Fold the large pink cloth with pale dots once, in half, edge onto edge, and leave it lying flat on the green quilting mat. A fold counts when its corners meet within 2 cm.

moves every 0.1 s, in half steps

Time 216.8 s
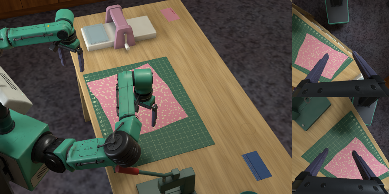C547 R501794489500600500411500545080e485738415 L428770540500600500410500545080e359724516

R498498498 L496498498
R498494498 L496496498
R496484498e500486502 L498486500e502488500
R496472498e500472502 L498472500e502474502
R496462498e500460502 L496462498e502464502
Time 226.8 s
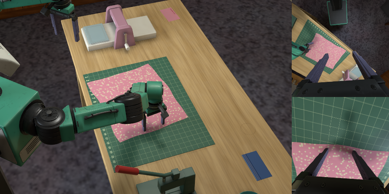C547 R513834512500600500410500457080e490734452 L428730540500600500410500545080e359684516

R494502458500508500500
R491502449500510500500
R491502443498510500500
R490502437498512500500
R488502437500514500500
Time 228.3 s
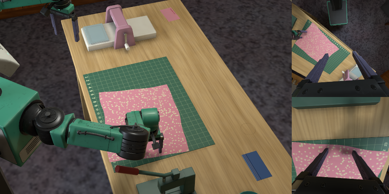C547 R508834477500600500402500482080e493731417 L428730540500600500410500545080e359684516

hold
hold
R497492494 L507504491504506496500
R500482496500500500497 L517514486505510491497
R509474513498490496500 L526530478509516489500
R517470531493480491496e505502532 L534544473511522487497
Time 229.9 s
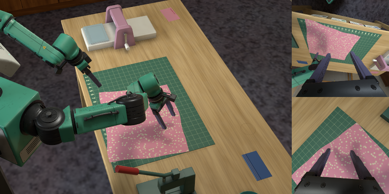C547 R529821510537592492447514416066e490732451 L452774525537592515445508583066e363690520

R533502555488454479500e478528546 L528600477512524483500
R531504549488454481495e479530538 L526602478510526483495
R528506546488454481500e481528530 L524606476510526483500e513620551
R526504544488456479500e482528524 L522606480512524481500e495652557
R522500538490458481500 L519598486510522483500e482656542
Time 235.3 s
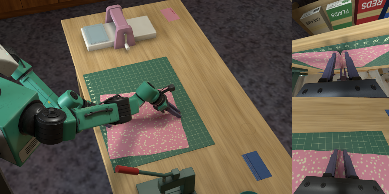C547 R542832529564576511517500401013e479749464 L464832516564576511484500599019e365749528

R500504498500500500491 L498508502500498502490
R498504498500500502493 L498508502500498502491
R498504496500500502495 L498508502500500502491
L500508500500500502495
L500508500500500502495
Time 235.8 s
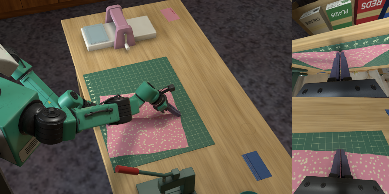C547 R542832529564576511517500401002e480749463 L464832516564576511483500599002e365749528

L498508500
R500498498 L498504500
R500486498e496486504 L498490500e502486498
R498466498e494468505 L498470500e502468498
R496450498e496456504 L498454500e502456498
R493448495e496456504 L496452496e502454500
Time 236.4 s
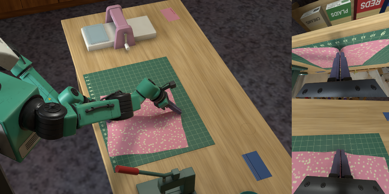C547 R543827530563577511517500401002e480742463 L465827516563577511483500599002e365742528

R496456496e494464505 L496458496e502460500
R498472498e495478507 L496474500e502474500
Re494494505 Le500490500
hold
R496496498 L498498498
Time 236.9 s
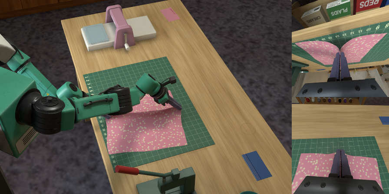C547 R543821529563577511517500401002e480736463 L464821516563577511483500599002e366737527

hold
hold
hold
L498498500
L498496502
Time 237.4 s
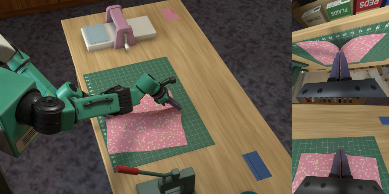C547 R542820529563577511517500401002e480736463 L464821516563577511483500599002e366737528

R496484502506502501500 L497484508506502499500
R497468506514506501500 L496470518514504501500
R501458508522508502500 L499460530522508504500e501474508
R505454510528510503500 L504454540528510503500
R511446515536512503500 L507446552536512503500e501472508
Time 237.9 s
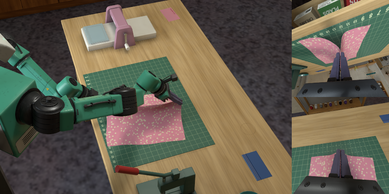C547 R543814531563576518512513402002e485731458 L464814522563576518488487598002e365731529

R514440523542514502500 L510442563543514504500e501468508
R517436531544516502500 L515438573544516502500e501472506
R518434539544516502500 L517434581544516500500e498482504
R521432550544514500500 L520432593542514498500e498480504
R524434560540514498500 L523432602540514498500e504478504
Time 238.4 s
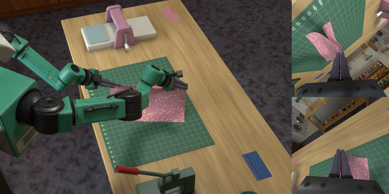C547 R549796542565565539497554416002e488729452 L470796544566564539503446584002e365724531

R522440570532512497500 L526440604534512497500e500490500
R521448576526508496500 L523450598526508498500e504508498
R512468547518506496500 L512468561516504499500e506510497
R500488502510504497500 L501488512508502497500e500506498
R495506450 L496508456
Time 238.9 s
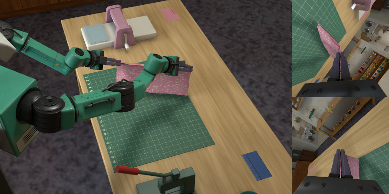C547 R554786556570555546492570429002e483731461 L475786564570555546508430571002e365723531

R490526413 L490530415
R489546403 L489546405502500500500
R488560411 L488560413
R487572423 L489572425e518550478
R487578429 L489576429
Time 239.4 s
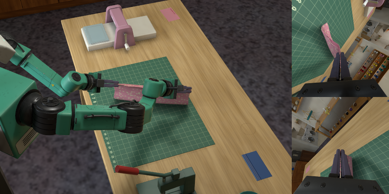C547 R552797534570554547492571430002e490733442 L473797543570554547508429570002e367733528

R489578429 L490574431e509570465
R489576427 L487574427
R489574425 L487574423
R489572425 L489572425e505568445
R490560431 L490562433
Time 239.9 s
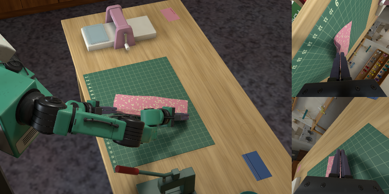C547 R549820513570554547492571430002e489740433 L471821521570554547508429570002e369752516

R490546439 L489548441
R491534451 L491534449e500536460
R492524461 L492524461e497530466
R496510476 L494512478
R497500492 L495502492
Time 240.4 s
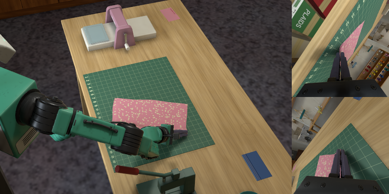C547 R548829500570554547492571430002e488742428 L469830509570554547508429570002e370760507

hold
hold
hold
L498498498
hold
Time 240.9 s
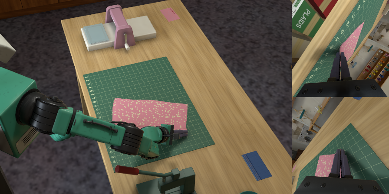C547 R548830501570554546492570430002e488742428 L469830509570554547508429570002e370760507

hold
hold
R498492500500500500510 L498494498500500500510
R498488496 L498490496
R497482486 L495482486
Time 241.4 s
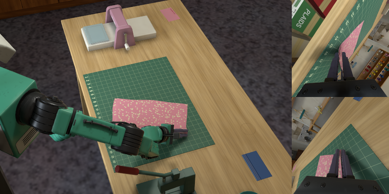C547 R548828500570555546492570429012e489741427 L469829509570554547508429570012e370760507

R494474476500500500512 L494474476500500500510
R493464470492500501500 L493468470492500501500
R495456468484500501527 L493460468484500501526
R496442474476500502500 L494444474476500502500
R496428482472500503533 L495430484470500503534e488470541
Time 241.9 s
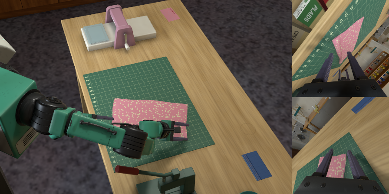C547 R547818493569560540491562422047e491731418 L468819502569560540509438578047e367758512

R497424494468500503500 L497424494470500503500e488462543
R498428502470500503500 L498426502472500503500e489464537
R496454502482500502500 L498452502482500502500
hold
L500496498
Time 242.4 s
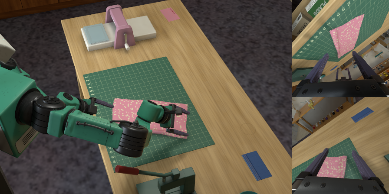C547 R547804493568568528490546412080e492724415 L468805502568568527510455589080e364751520

R500496498500500500500
hold
hold
R496498500
hold
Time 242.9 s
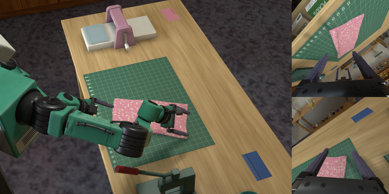C547 R547804493567568528490545411080e492724415 L468804502568568527510454589080e364751520

hold
hold
hold
hold
hold
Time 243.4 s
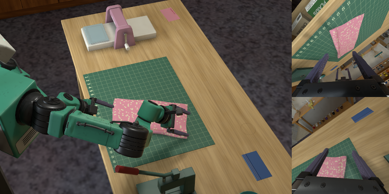C547 R547804493567568528490545411080e492724415 L468805501568568528510454588080e364751520

hold
hold
hold
hold
hold
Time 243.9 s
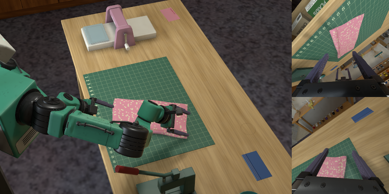C547 R547804493567568528490545411080e492724415 L468804501568568528510454588080e364751520

done
